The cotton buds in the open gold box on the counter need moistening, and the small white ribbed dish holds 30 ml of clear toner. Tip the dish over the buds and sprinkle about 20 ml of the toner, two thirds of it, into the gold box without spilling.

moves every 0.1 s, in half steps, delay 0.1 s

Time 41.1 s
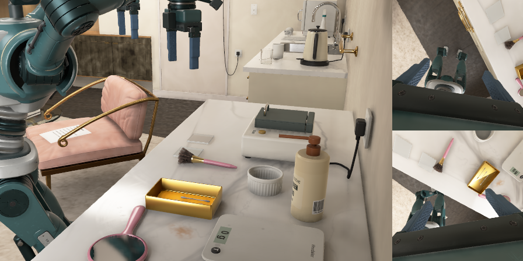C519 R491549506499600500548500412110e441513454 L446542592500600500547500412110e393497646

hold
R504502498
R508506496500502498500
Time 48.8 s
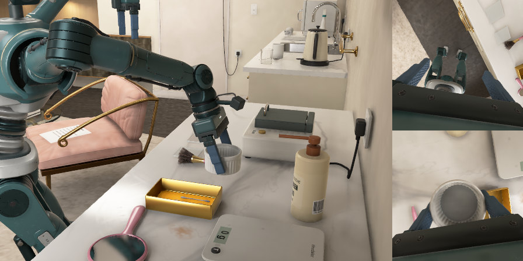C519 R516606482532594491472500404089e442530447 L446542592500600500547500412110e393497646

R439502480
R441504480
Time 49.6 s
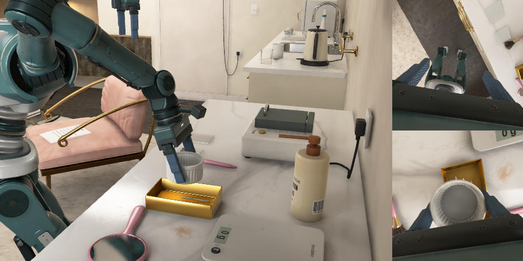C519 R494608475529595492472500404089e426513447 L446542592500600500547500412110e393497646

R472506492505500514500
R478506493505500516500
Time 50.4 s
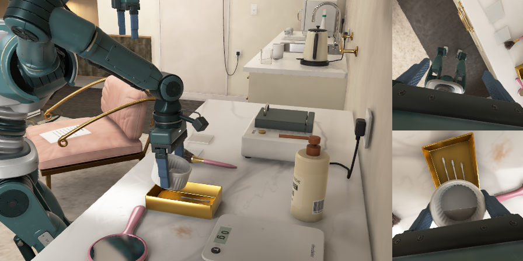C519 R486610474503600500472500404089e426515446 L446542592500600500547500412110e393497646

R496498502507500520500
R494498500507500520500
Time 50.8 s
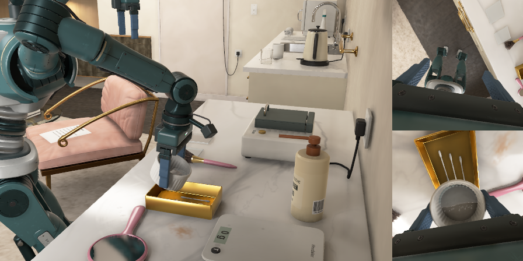C519 R485610474487599505472501404089e430520445 L446542592501600500547500412110e393497646

R496498502505500518500
R494498500505500516500
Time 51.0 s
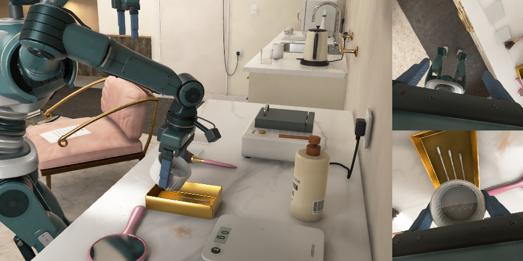C519 R485610474479598507472501404089e432523444 L446542592500600500547500412110e393497646

R496498502505500514500
R498498500503500512500
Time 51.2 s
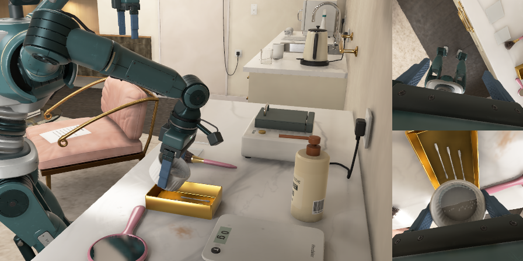C519 R484610474474596509472501404089e434525444 L446542592500600500547500412110e393497646

R498498502501500510500
R498498502502500508500
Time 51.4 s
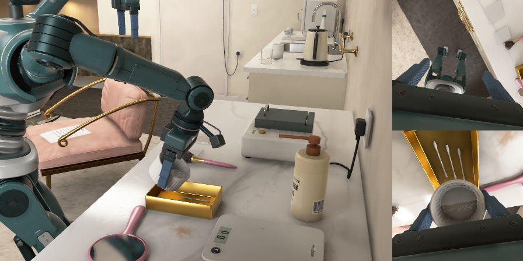C519 R484610474469595510472501404089e435528444 L446542592500600500547500412110e393497646

hold
hold
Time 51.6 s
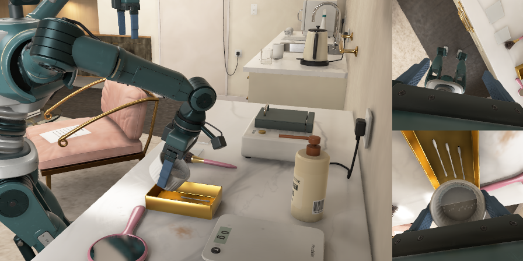C519 R484610475467594511472501404089e436529444 L446542592500600500547500412110e393497646

R500498498
hold
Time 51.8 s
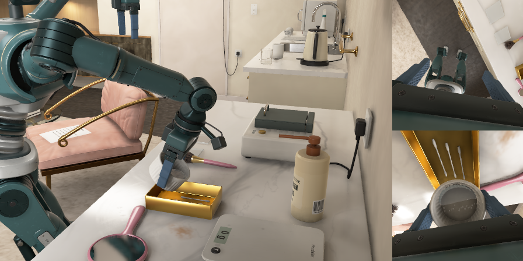C519 R484610475467594511472501404089e437529444 L446542592500600500547500412110e393497646

R500498500
hold
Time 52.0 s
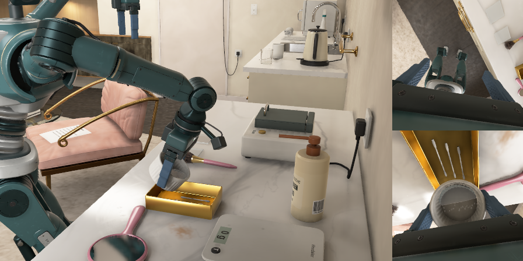C519 R484610474467594511472501404089e436529444 L446542592500600500547500412110e393497646

hold
hold
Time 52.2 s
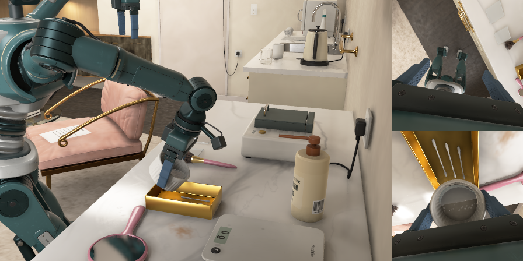C519 R484610474467594511472501404089e436529444 L446542592500600500547500412110e393497646

hold
hold
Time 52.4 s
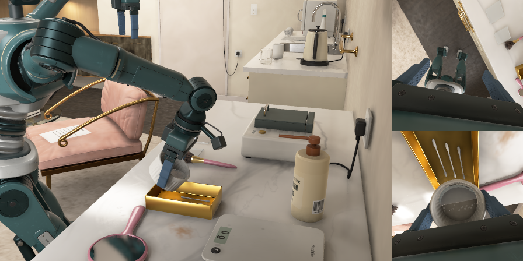C519 R484610474467594511472501404089e436529444 L446542592500600500547500412110e393497646

hold
hold
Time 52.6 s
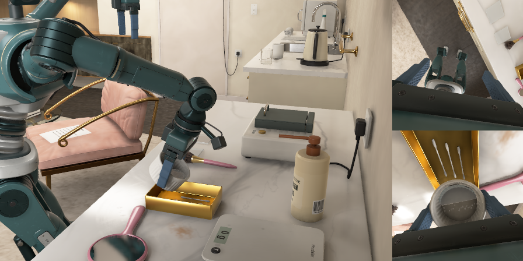C519 R484610474467594511472501404089e436529444 L446542592500600500547500412110e393497646

R500498500502500504500
R498498500502500506500
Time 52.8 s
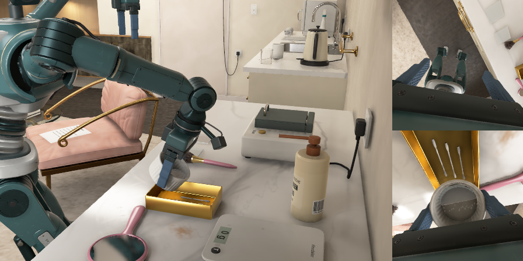C519 R484610474467594511472501404089e436529444 L446542592500600500547500412110e393497646

R498498500502500506500
R500498502502500506500
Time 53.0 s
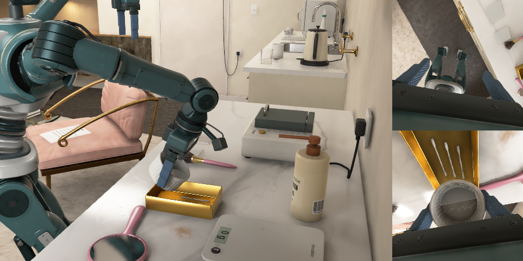C519 R483610474464593511472501404089e437530444 L446542592500600500547500412110e393497646

R500498502502500506500
R500498500502500506500
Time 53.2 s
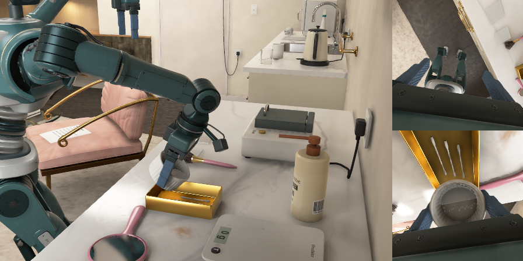C519 R483610475462592512472501404089e438532444 L446542592500600500547500412110e393497646

R500498500504500506500
R500498500502500506500
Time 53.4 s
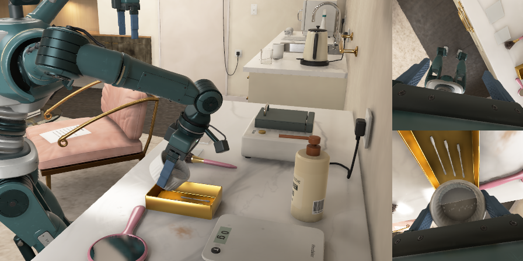C519 R483610475460591513472501404089e438533444 L446542592500600500547500412110e393497646

R500498500502500506500
R500498502502500506500
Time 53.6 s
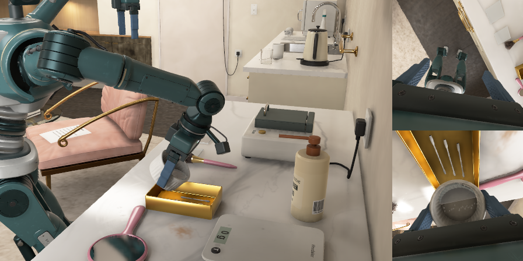C519 R483610475458590513472501404089e439534444 L446542592500600500547500412110e393497646

R500498500502500506500
R500498500502500504500
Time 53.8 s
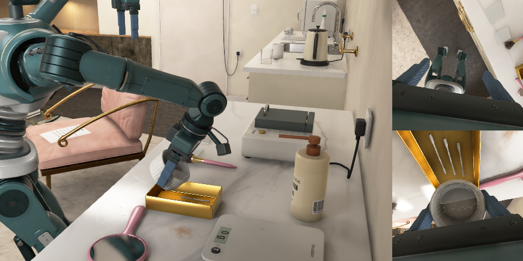C519 R483610475456589514472501404089e440536444 L446542592500600500547500412110e393497646

R498498500502500504500
R500498500502500506500
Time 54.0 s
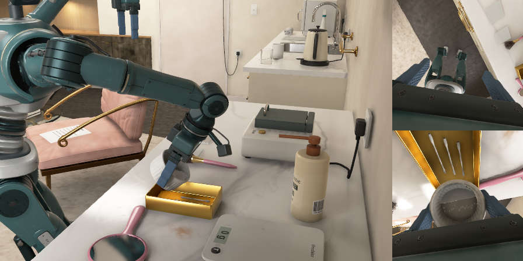C519 R483609475455588515472502404089e440537444 L446542592500600500547500412110e393497646

R500500500502500506500
R500500500502500506500
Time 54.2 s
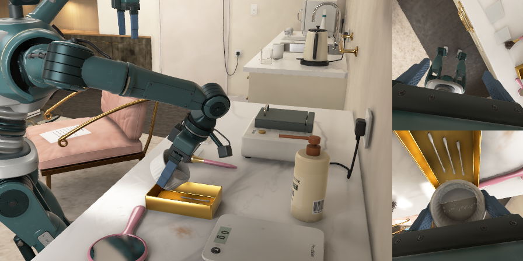C519 R483609475453587515472502404089e441539444 L446542592500600500547500412110e393497646

R500498500502500506500
R500498500502500504500
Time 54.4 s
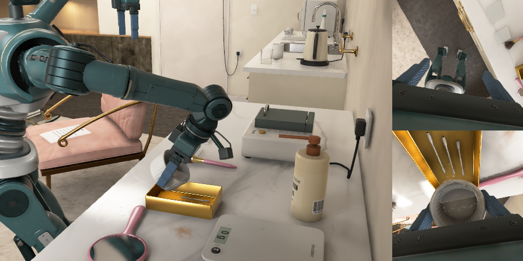C519 R483609475451586516472501404089e441541444 L446542592500600500547500412110e393497646

R500498500502500504500
R500498500502500504500
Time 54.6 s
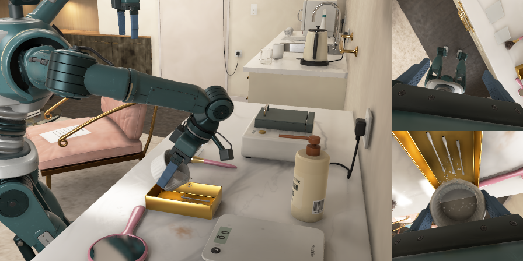C519 R483609475449585516472502404089e441542443 L446542592500600500547500412110e393497646

R500498500502500506500
hold
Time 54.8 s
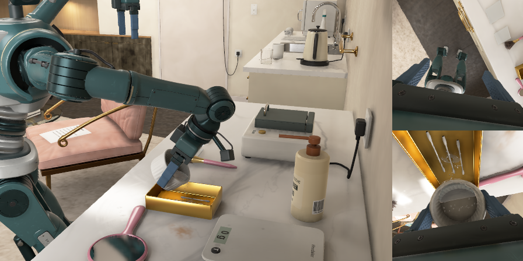C519 R483609475448584517472502404089e442544443 L446542592500600500547500412110e393497646

R500498500500500504500
R500498500502500506500
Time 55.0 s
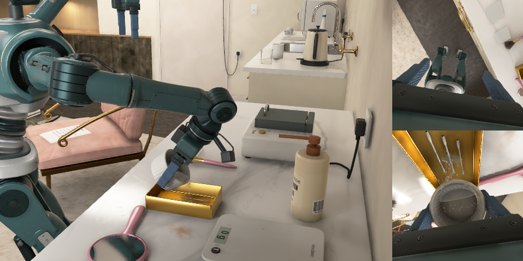C519 R483609474447583517471501404089e442546444 L446542592500600500547500412110e393497646

hold
R500500500502500504500
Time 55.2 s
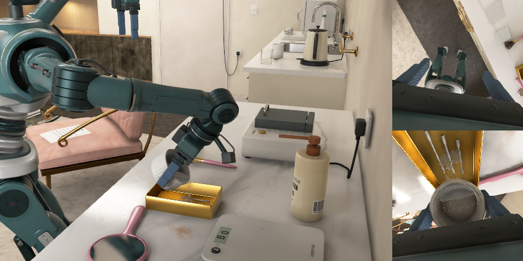C519 R483609475445581518471502404089e443548444 L446542592500600500547500412110e393497646

hold
R500498500502500504500
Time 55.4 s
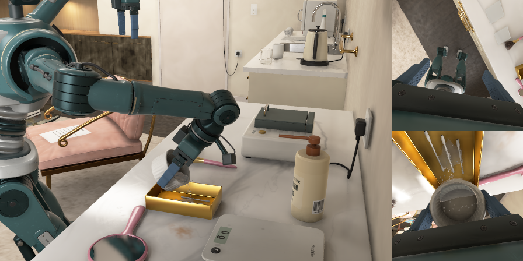C519 R483609474444581518471502404089e443550444 L446542592500600500547500412110e393497646

hold
R502498500500500504500
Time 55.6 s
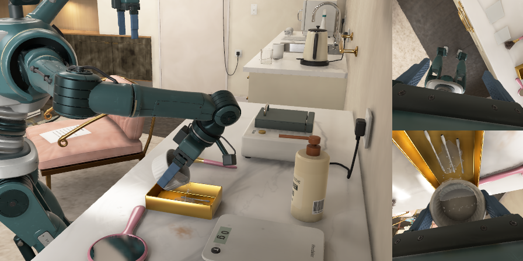C519 R483609474443580519471502404089e443552444 L446542592500600500547500412110e393497646

R502498500500500504500
R500498500502500504500
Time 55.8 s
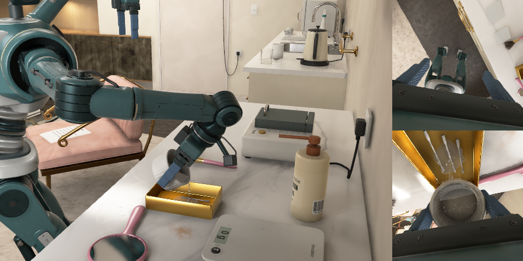C519 R484609475442579519471501404089e443554444 L446542592500600500547500412110e393497646

hold
R500498500502500502500
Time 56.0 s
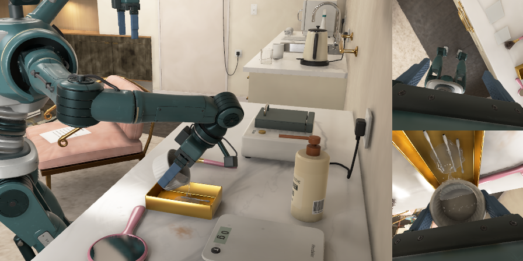C519 R484609474441578519471502404089e444556444 L446542592500600500547500412110e393497646

hold
R500500502500500504500
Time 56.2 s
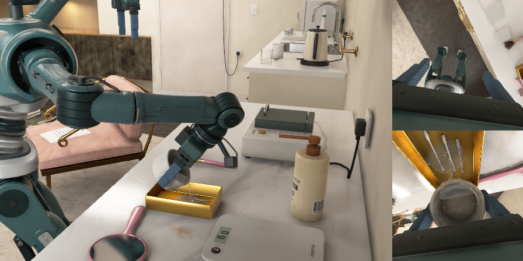C519 R484609474440578520471502404089e444557444 L446542592500600500547500412110e393497646

hold
hold
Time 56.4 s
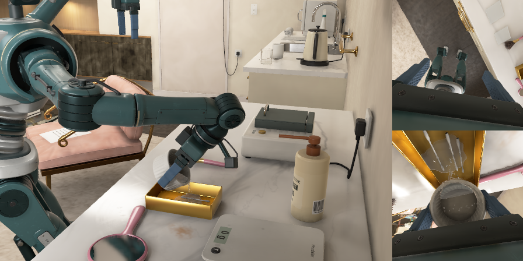C519 R484609475439577519471501404089e444558445 L446542592500600500547500412110e393497646

hold
R500498500
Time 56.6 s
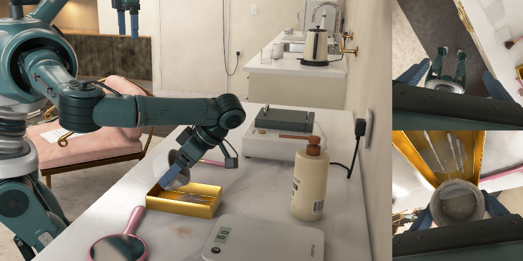C519 R484609475439577519471501404089e444559445 L446542592500600500547500412110e393497646

hold
hold
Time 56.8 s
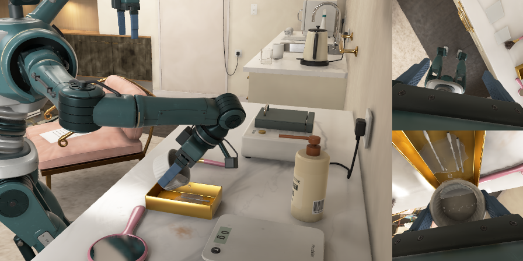C519 R484609475439577519471501404089e444559445 L446542592500600500547500412110e393497646

hold
hold
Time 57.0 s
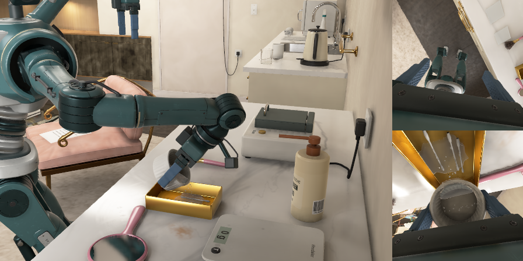C519 R484609475439577519471501404089e444559445 L446542592500600500547500412110e393497646

hold
hold
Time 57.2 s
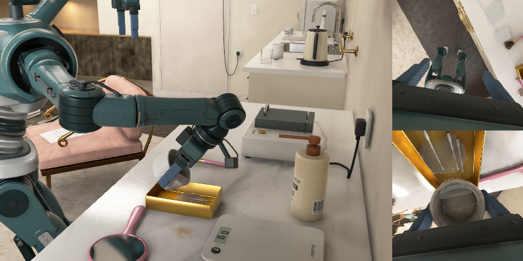C519 R484609475439577519471501404089e444559445 L446542592500600500547500412110e393497646

hold
hold
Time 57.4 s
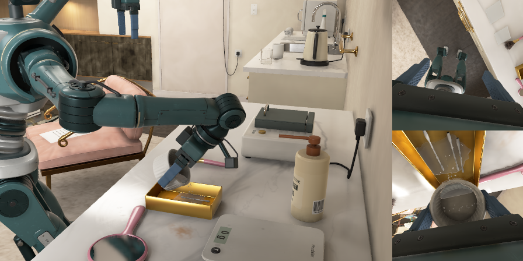C519 R484609475439577519471501404089e444559445 L446542592500600500547500412110e393497646

hold
hold
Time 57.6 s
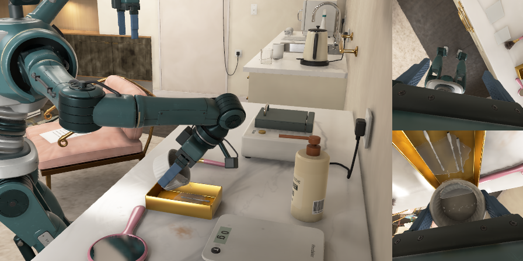C519 R484609475439577519471501404089e444559445 L446542592500600500547500412110e393497646

hold
hold
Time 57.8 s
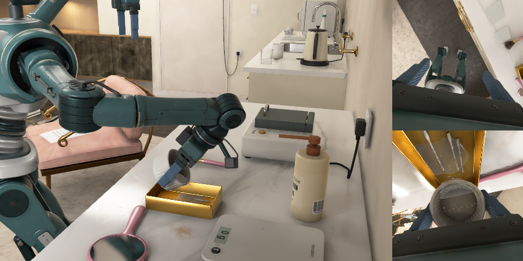C519 R484609475439577519471501404089e444559445 L446542592500600500547500412110e393497646

hold
hold
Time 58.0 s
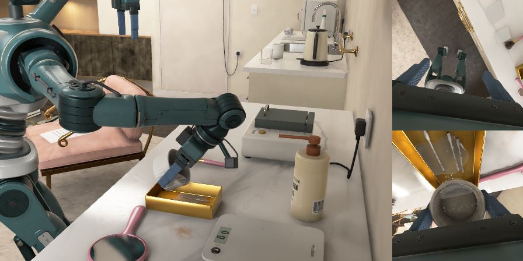C519 R484609475439577519471501404089e444559445 L446542592500600500547500412110e393497646

hold
hold
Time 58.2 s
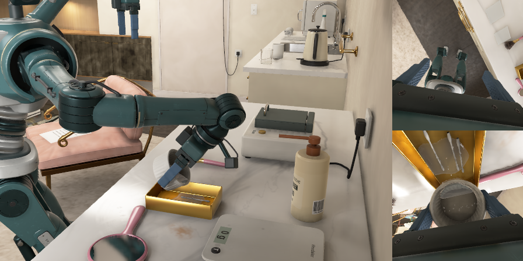C519 R484609475439577519471501404089e444559445 L446542592500600500547500412110e393497646

hold
hold
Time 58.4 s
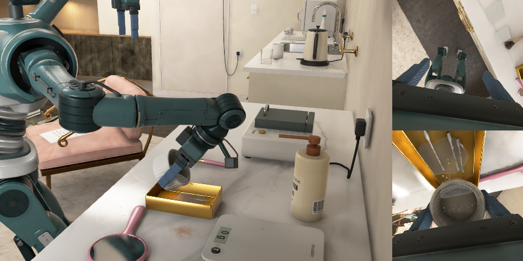C519 R484609475439577519471501404089e444559445 L446542592500600500547500412110e393497646

hold
hold
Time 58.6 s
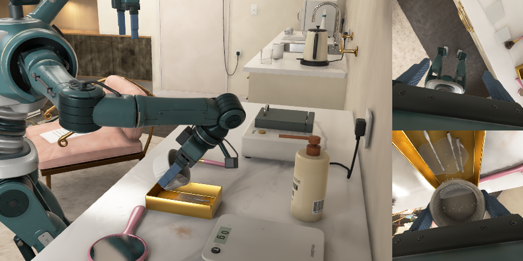C519 R484609475439577519471501404089e444559445 L446542592500600500547500412110e393497646

hold
hold
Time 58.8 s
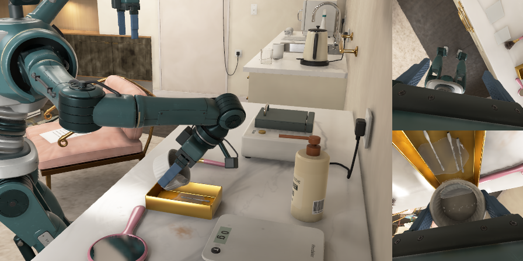C519 R484609475439577519471501404089e444559445 L446542592500600500547500412110e393497646

hold
R500498500502500502500e500492500
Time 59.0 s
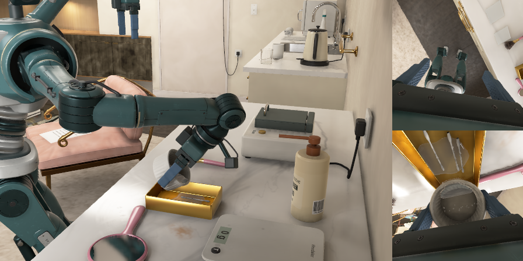C519 R484609475439577519471501404089e444559445 L446542592500600500547500412110e393497646

Re506492502
R500498498502500504500e506490502
